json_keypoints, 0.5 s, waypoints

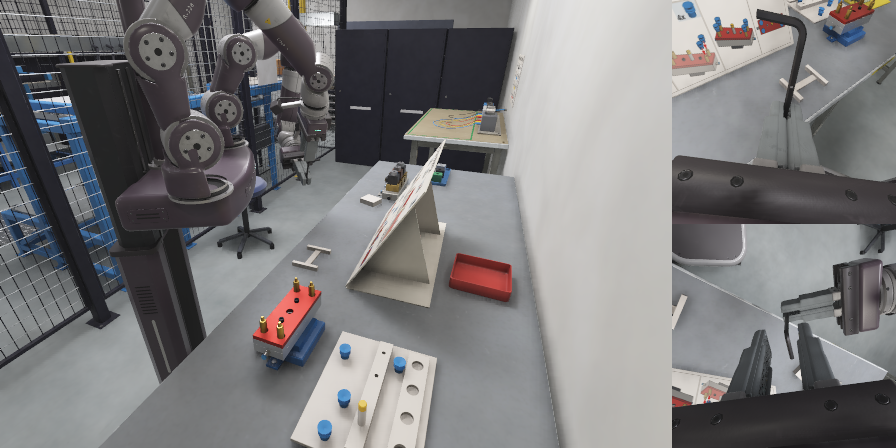R 298 9 1098, -11 43 -90, -20 87 44, 28. L 293 67 1000, 23 -86 -46, -97 -25 -2, 5. Base. Camera 247 -892 1353, 13 88 -47, 99 -14 0
{"right": {"points": [311.4, -42.0, 1206.0, 302.6, -11.9, 1087.7, 293.0, 30.5, 1109.1]}, "left": {"points": [265.9, 169.2, 1055.6, 281.5, 63.5, 999.6, 305.2, 69.6, 1000.1]}, "base": [0.0, 0.0, 0.000]}

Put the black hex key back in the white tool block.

{"right": {"points": [322.8, -101.1, 1208.7, 316.6, -81.3, 1088.1, 307.7, -37.0, 1105.6]}, "left": {"points": [328.2, 199.8, 1058.9, 382.2, 130.9, 976.2, 399.0, 140.1, 982.0]}, "base": [0.0, 0.1, 0.000]}
